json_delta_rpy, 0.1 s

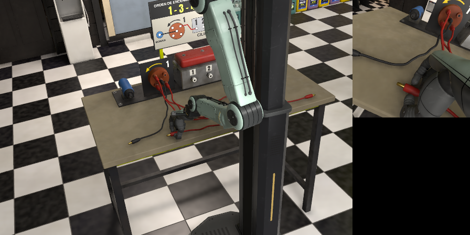R 206 -237 3, 29 3 -96, 9 -100 0, 14, tips 23 33 129, 23 80 130, 8 52 89, -13 48 79. Base. Camera 458 1224 1074, -15 -82 -55, -97 24 -9

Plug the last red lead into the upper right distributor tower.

{"arm": {"position": {"x": -0.1, "y": -0.2, "z": -0.7}, "grip": 0.11, "middle": {"middle_x": 0.0, "middle_y": 0.0, "middle_z": 1.4}}}
